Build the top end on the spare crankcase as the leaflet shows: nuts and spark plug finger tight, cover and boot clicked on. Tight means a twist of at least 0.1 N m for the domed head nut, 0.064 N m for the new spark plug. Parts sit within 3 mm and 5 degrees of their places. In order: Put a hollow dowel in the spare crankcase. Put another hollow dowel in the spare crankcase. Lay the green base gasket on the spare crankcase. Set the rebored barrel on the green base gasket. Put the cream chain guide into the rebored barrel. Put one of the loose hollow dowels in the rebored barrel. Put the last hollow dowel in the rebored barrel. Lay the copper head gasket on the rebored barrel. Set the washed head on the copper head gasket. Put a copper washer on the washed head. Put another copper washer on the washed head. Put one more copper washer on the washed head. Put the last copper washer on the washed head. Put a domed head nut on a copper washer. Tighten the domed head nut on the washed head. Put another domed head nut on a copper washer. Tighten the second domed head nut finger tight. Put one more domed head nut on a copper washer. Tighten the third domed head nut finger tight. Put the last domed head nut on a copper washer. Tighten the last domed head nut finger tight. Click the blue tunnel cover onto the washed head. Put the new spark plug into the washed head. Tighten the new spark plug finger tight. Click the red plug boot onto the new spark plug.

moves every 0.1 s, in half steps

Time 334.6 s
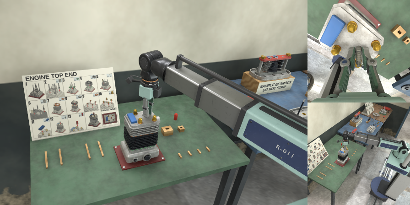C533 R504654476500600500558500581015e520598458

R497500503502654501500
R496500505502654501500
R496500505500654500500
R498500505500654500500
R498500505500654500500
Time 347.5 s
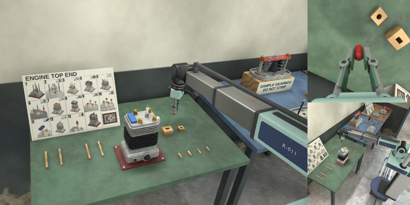C533 R541688537500600500458500409018e551630515

R443378413
R441384407
R438388404
R437390401
R436392398
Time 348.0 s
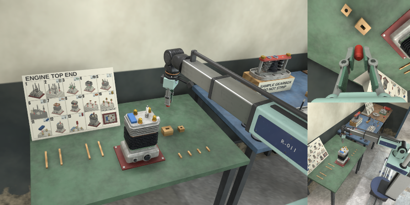C533 R529664517500600501458501409018e541608497

R435394398
R434398395
R432400394
R431406391
R428412388
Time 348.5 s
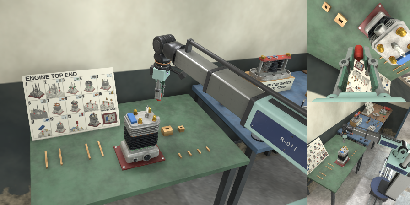C533 R515643495500600501458501409018e530590477

R429422386
R435454398
R447484414
R467504447
R483506475
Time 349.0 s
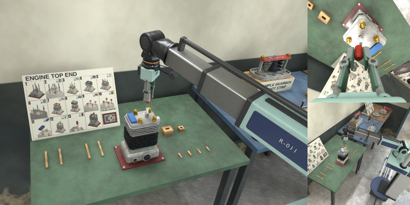C533 R503636477500600500458501409018e520582459

hold
R498500499
hold
hold
R500510500
R500520500
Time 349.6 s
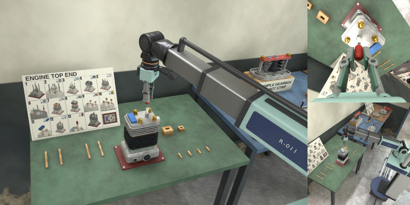C533 R503636477500600500458500409018e519583458

R500528500
R500530500
R500530500
R500530500
R500520500
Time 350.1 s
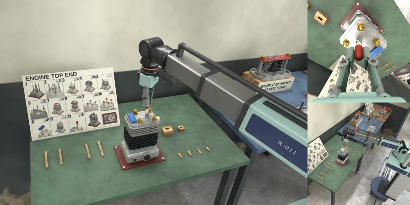C533 R503642477500600500458500409018e519587458

hold
hold
hold
R500506500
R500510500
R499514502
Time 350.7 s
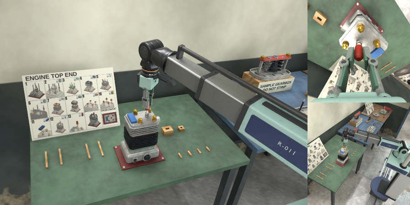C533 R503644477500600500458500409018e520589458

R499514502
hold
R499508502
R499502502
R499496502
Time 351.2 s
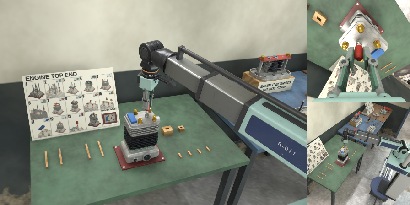C533 R503644476500600500458500409018e520590458

hold
R499494502
hold
hold
R499498502
R499500502500500500518
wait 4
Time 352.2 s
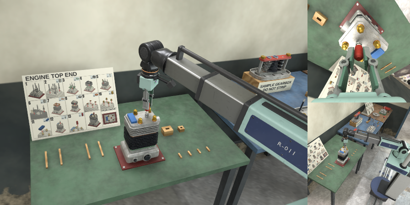C533 R503644476500600500458500409018e520590458

hold
hold
hold
hold
hold
R500470500
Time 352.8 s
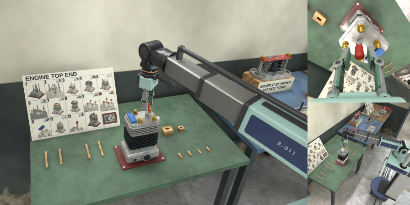C533 R503644477500600500458500409036e519590458

R500438500500500500517
R500402500
R500382500500500500533
R500382500
R500392500
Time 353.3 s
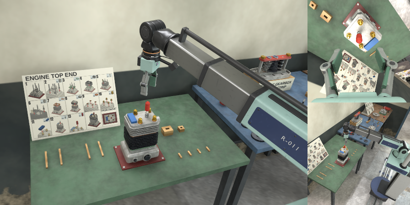C533 R503624477500600500458500409070e519574458

R500428500
R500462500
hold
hold
hold
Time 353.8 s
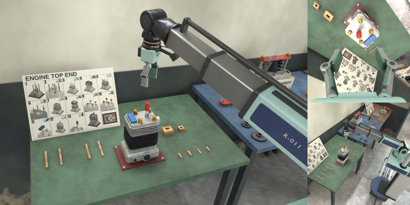C533 R503617477500600500458500409070e519566459

hold
hold
hold
hold
hold
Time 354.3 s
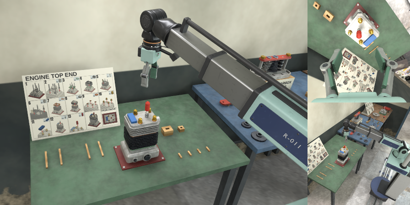C533 R503617477500600500458500409070e519566459

done
